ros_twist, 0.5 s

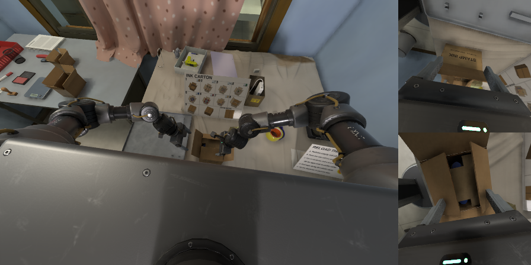R 375 -69 142, 15 26 -95, 99 0 15, 95. L 377 113 151, 0 -47 -88, 100 0 0, 97. Base. Camera 110 8 874, 41 6 -91, 14 -99 0

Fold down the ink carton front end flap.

right_twist: {linear: {x: 0.002, y: -0.001, z: -0.041}, angular: {x: 0.01, y: 0.26, z: 0.00}}
right_gripper: {position: 0.095}
left_twist: {linear: {x: 0.000, y: 0.000, z: 0.000}, angular: {x: 0.00, y: 0.00, z: 0.00}}
left_gripper: {position: 0.097}
cmd_vel: {linear: {x: 0.000, y: 0.000}, angular: {z: 0.000}}
